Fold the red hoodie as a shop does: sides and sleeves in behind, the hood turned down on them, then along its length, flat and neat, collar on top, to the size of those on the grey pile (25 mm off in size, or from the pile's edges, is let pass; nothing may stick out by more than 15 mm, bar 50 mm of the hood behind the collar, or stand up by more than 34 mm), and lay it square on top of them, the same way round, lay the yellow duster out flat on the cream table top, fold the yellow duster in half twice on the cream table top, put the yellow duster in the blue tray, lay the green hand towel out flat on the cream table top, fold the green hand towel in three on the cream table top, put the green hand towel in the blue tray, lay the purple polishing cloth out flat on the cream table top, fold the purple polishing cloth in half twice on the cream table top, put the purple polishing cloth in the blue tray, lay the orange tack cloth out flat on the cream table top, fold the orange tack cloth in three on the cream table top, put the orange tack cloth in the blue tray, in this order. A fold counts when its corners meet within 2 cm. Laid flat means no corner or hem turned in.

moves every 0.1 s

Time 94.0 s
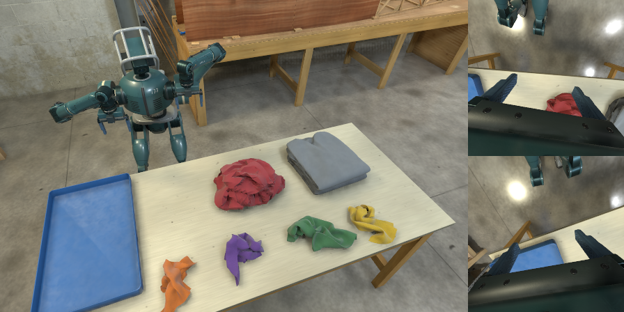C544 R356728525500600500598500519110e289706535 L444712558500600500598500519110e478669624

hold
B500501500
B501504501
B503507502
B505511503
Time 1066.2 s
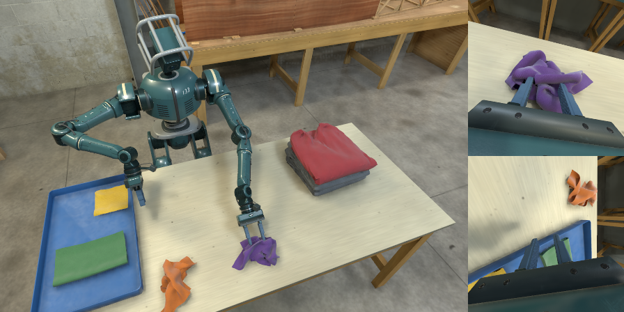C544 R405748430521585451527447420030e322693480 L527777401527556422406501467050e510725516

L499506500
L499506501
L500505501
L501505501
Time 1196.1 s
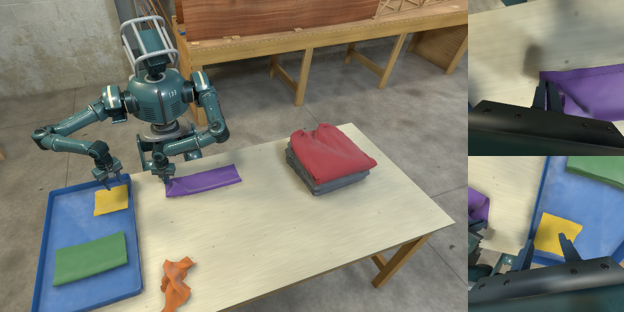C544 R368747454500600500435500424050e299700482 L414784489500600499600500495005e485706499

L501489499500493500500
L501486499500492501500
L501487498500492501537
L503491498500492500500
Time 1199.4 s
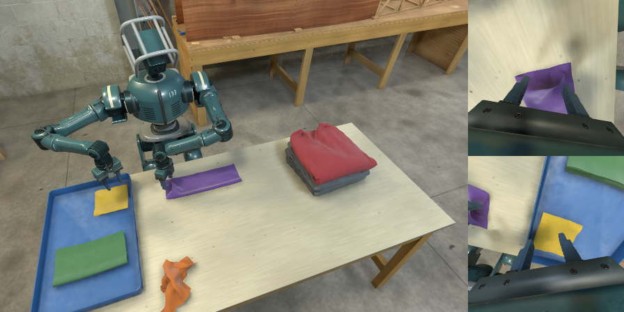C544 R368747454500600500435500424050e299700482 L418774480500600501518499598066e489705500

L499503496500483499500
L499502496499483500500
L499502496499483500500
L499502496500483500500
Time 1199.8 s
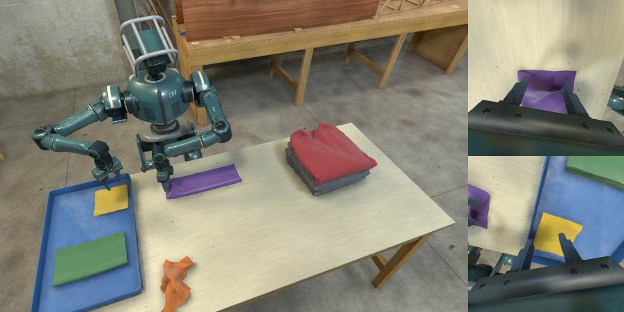C544 R368746454500600500435500424050e299700482 L418776478501600500492500600066e488706500

L499503496500483500500
L499503496500484500500
L499502497500491500500
hold
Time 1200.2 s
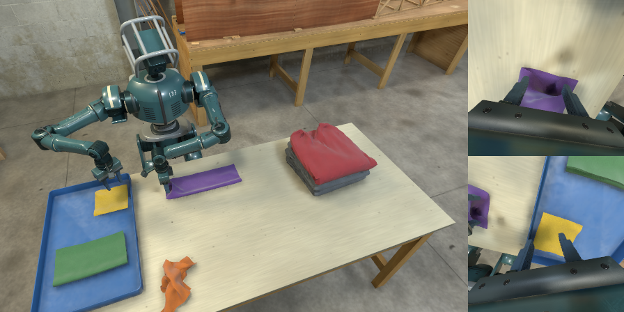C544 R368747454500600500435500424050e299700482 L417777477501600501471500596066e487708500

hold
hold
L500503500
L500507500
L500510500499500501500
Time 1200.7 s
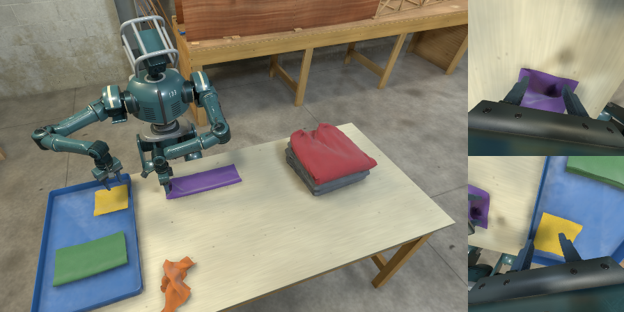C544 R368747454500600500435500424050e299700482 L417778477501600501471500596066e487709500

L501511499
L501511500
L500509500500501500500
L499505500
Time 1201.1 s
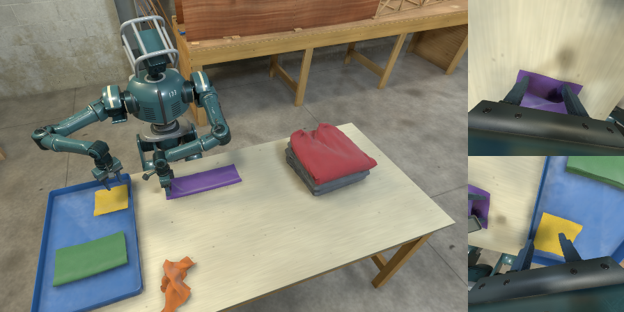C544 R368747454500600500435500424050e299700482 L417783476500600500471500596066e487711501

hold
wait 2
L501501500
L501503500
L500504500
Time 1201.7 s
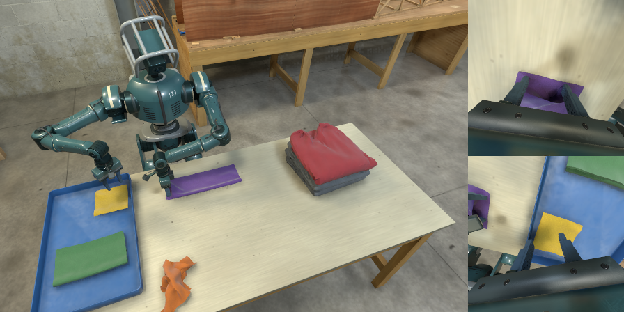C544 R368747454500600500435500424050e299700482 L417784476500600500471500596066e487711501

L500504500
L500505500
L500505500
hold
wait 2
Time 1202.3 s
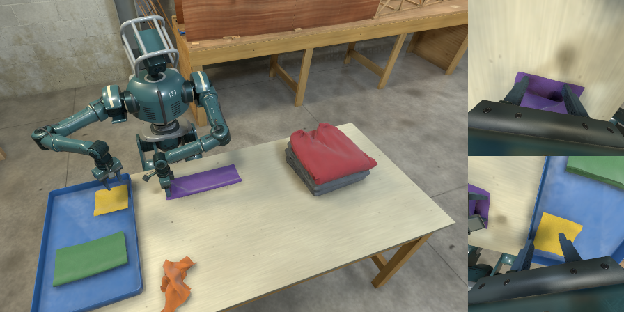C544 R368746454500600500435500424050e299700482 L417784476500600500471500596066e486712501

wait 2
L500504501500500500504
L499504502
L499505502500500501507
L499504503
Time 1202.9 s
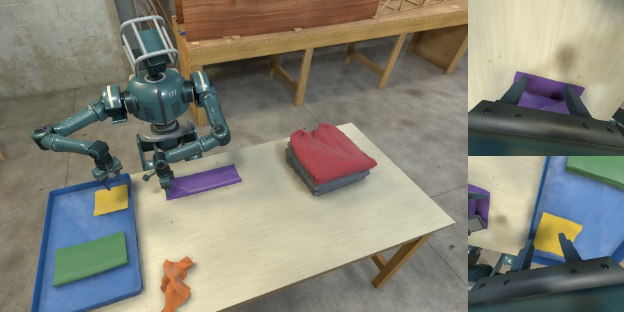C544 R368746454500600500435500424050e299700482 L417784477500600500471500596073e487712501

L499504503500500500506
L499505503
L499505503500500500505
L499504504
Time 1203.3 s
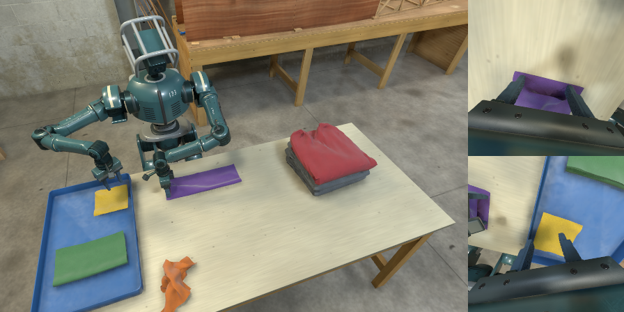C544 R368746454500600500435500424050e299700482 L417784477500600500472500596081e486712501

L499504504500500500506
L499505504
L499505504500500500505
L500504504
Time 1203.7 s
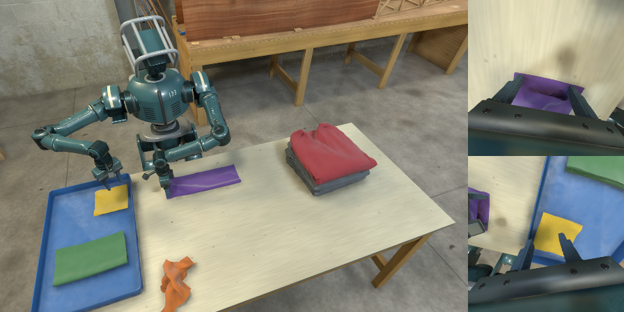C544 R368746454500600500435500424050e299700482 L416784478500600499472500596089e486712501

L500504504500500500506
L500505504
L499505504500500500505
L499504504
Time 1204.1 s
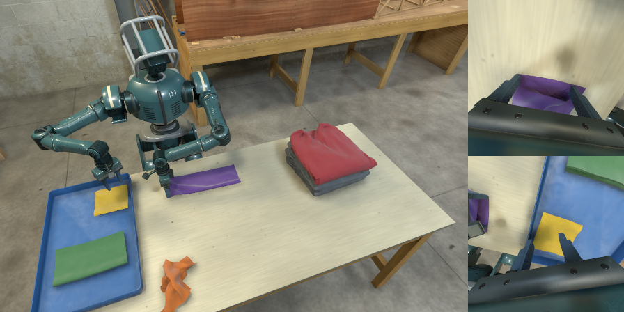C544 R368746454500600500435500424050e299700482 L416784479500600500472500596097e487712501

hold
hold
L500504502
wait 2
L500499501500499500500
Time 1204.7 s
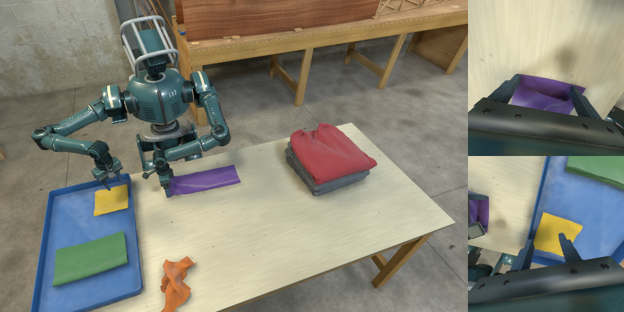C544 R368746454500600500435500424050e299700482 L416784480500600500472500596097e487712501

L500494501
L500490500
L501487500499500500490
L503486500499500499460
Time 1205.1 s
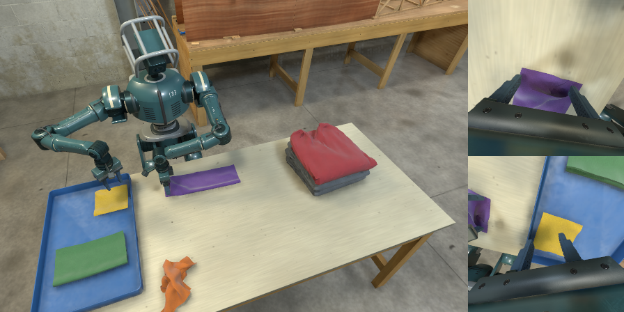C544 R368746454500600500435500424050e299700482 L416780480500600499471501596090e487710501

L504485500500500499460
L505485500501500500464
L505485500
L505485501
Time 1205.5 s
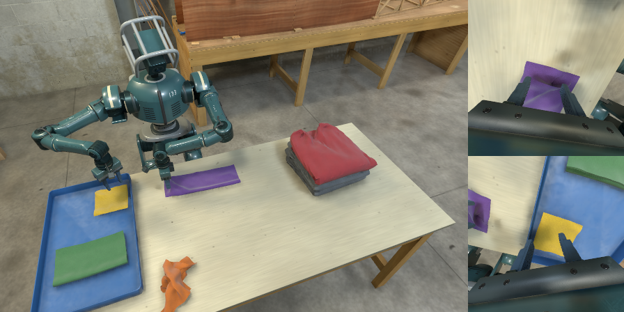C544 R368746454500600500435500424050e299700482 L418773480500600500471500596054e490706501

L504486500
L502492500
hold
hold
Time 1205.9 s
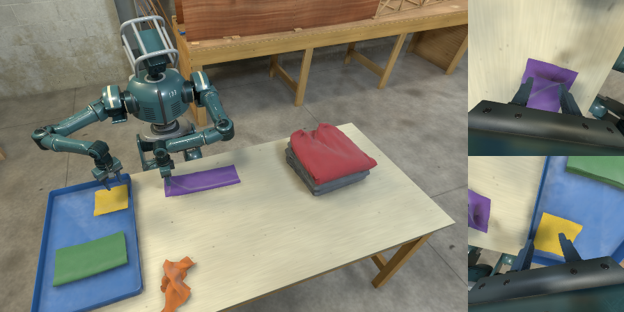C544 R368746454500600500435500424050e299700482 L419770480500600500471500596050e491704501

R512506507500493500480 L513500503
R525512514500486500500e515503486 L525499507
R529514517500484500500 L529499509
R527513518500483500500 L529500509
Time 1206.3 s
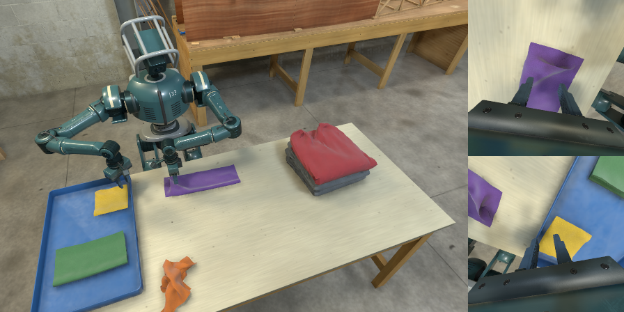C544 R378751460500600500451500413030e304702477 L430769484500600500471500596050e499703505

R526514518500483500500 L529499509
R527514517500483500500 L530498509
R527513517500484500500 L530498509
R527513518500484500482 L529499509
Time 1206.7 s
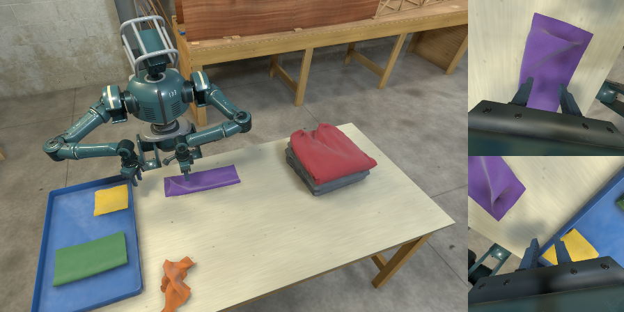C544 R390757468500600500475500403030e313706471 L443769488500600500471500596050e511702513

R526514517500484500500 L530504509
R527515515500483499500 L532509510
R527515513500483499500 L532510510500500500500
R527515514500483500500 L531509509
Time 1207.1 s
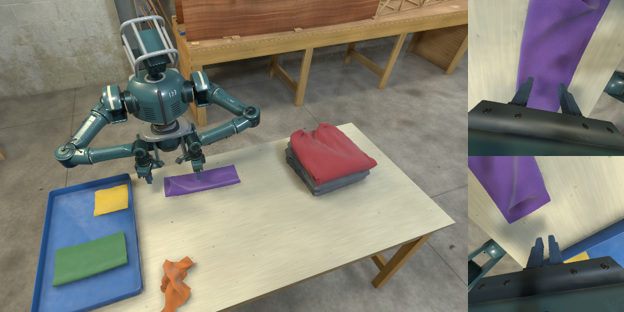C544 R401764475500600500501500400012e325711466 L457772492500600499471500596050e522702524

R527515514500483500500 L532509509
R527516513500484500500e530507492 L533510510
R526516513500484500500 L533510510
R525515512500484500500 L530511509e514499526
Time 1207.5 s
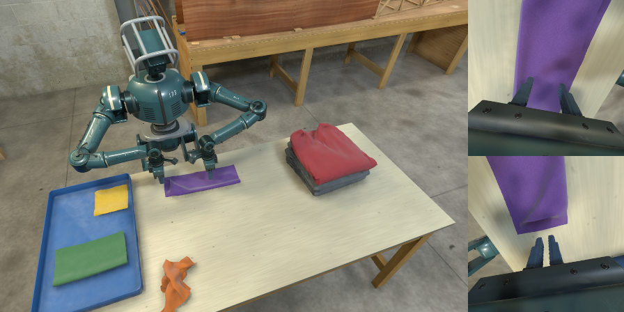C544 R413771481499600500526500404012e339715462 L471776497500600500471500596050e531703537

R518516509501490500500 L518516504
R509515504 L505519500
R502510501500500499500 L500512499
hold
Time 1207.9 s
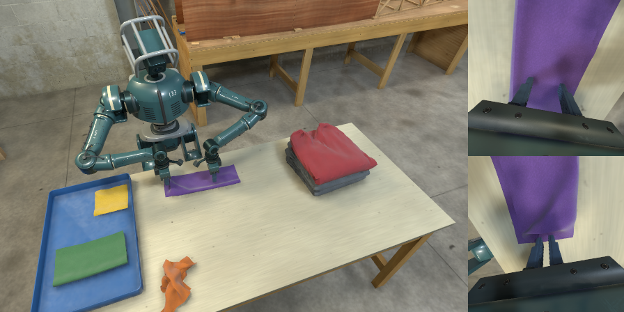C544 R417776483500600501532501405012e345718462 L474782497500600500471500596050e532705540

L500500500
hold
R501500500500500500511
R500504501
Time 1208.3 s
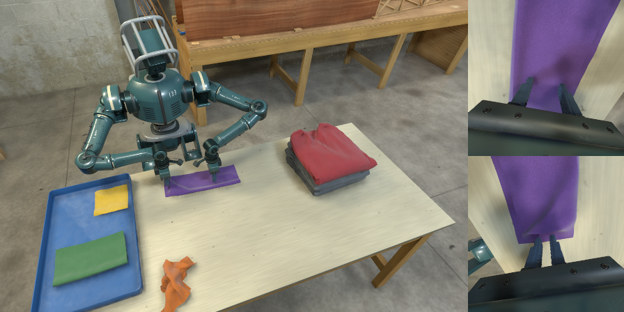C544 R417776483500600500532500405020e345718463 L474782497500600500471500596050e532705540

R500508501
R500510501
R500510502
R502510502
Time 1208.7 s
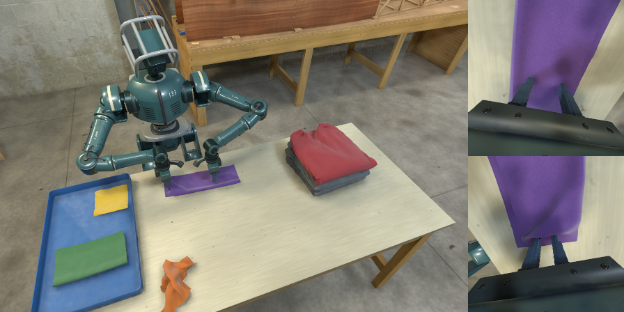C544 R417781484500600501532501405023e345720463 L474782497500600500471500596050e532705540

R504509502
R504505501
hold
R500500500
hold
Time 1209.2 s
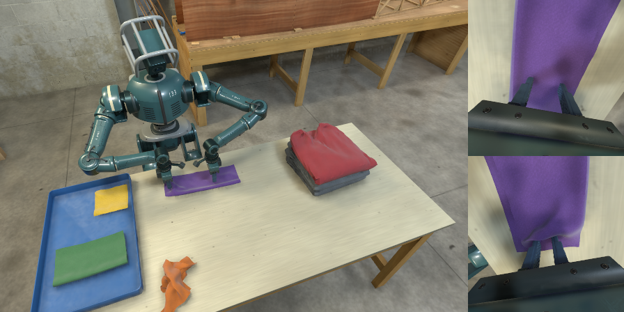C544 R418783484500600500532500405022e346722464 L474782497500600500471500596050e532705540

hold
R500502500 L500502500
R500504500 L500504500
R500504500 L500504500
R500504500 L500504500
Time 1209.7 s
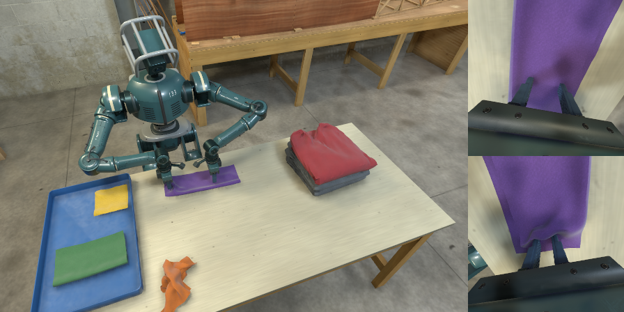C544 R418784484500600501532501405023e346722464 L474784497500600500471500596050e532705540

R500504500 L500504500
R500505500 L500504500
L500505500
R500504500500500500500
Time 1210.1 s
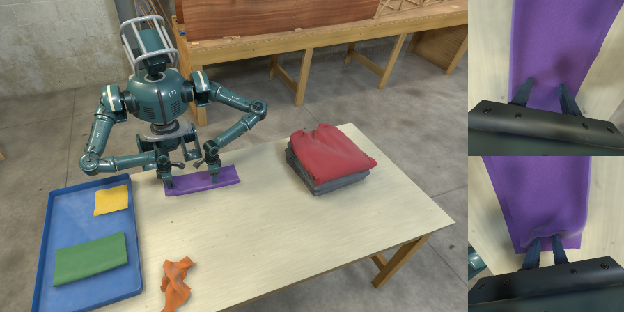C544 R418784484500600500532500405022e346722464 L474784497500600500471500596050e532706540

hold
hold
L500504500
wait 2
R499505500
R498504500
R496504499
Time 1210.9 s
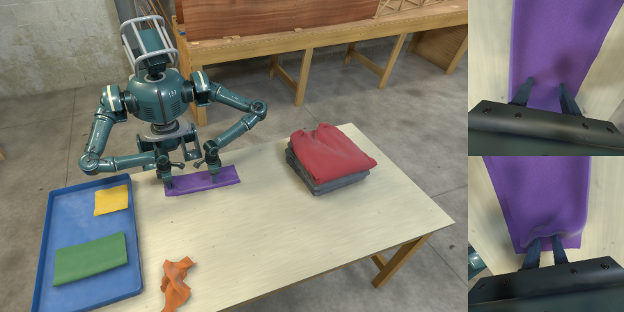C544 R418784484500600500532500405022e346723464 L474784497500600500471500596050e532706540

R495505499 L500505500
R495505499
R495505498 L500504500
R494505498
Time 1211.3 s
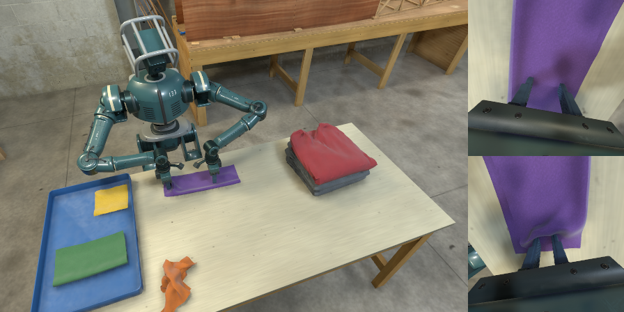C544 R417784484501600500532500405023e344722464 L474784497500600500471500596050e532706540

R494505498
R494505498
R494505498
R494505498 L500505500
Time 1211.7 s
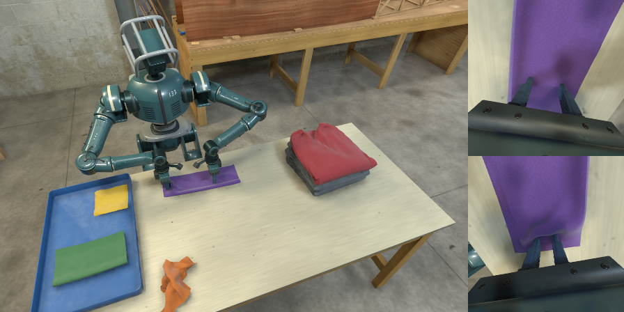C544 R416784483501600500532500405022e343722464 L474784497500600500471500596050e532706540

R494505498
R494505498
R493506498500500501500 L500504500
R493505499
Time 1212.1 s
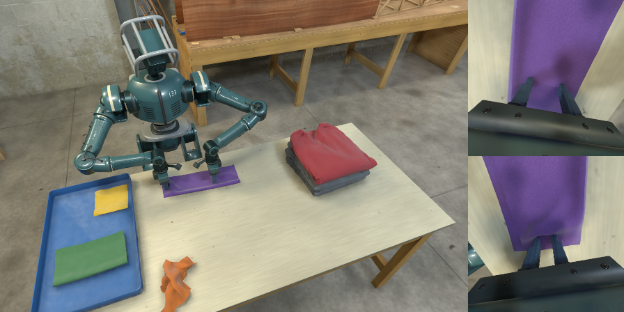C544 R414784483502600500532500405023e341722464 L474784497500600500471500596050e532706540

R493505499
R494506498 L501505500
R494506498
R494505498
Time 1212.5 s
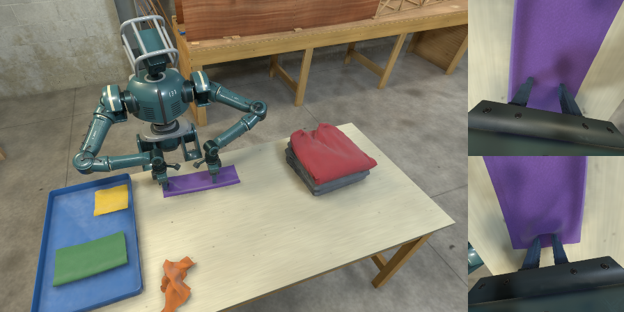C544 R413784482502600500532500405023e340722464 L474784497500600500471500596050e532706540

hold
R496506499
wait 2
R496505499500500502504
R496506500
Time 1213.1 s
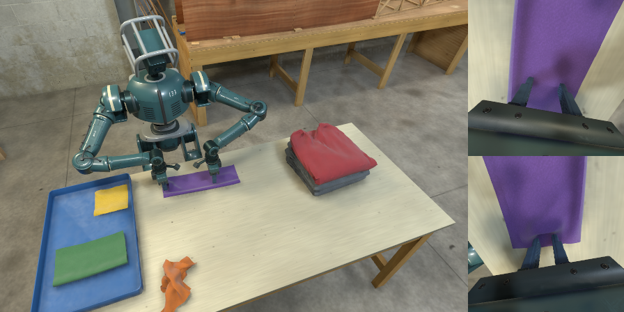C544 R413784482501600500532500405026e339721464 L474784497500600500471500596050e532706540

R496506501500500501504
R496506502
R497506503500500501505
R497507503 L501506500
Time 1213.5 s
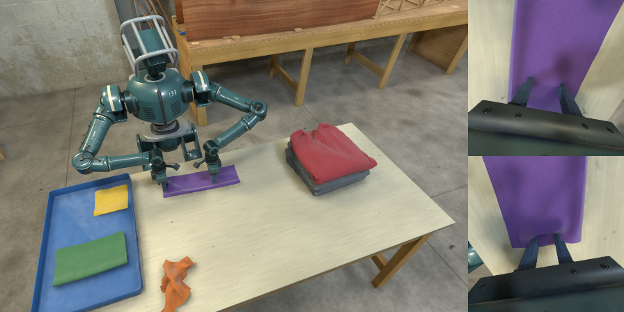C544 R412784482502600500532499405032e339721465 L474784497500600500471500596050e532706540

R497507503501500501505
R496506504
R496506504500500502505 L501505500
hold
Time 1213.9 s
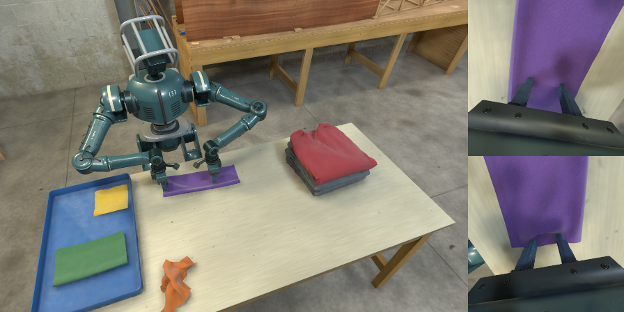C544 R412784483501600500532500405039e339722465 L474784497500600500471500596050e532706540

R497507503501500501505
R497506504
R497506504500500501505
R498506503500500501500 L501506500
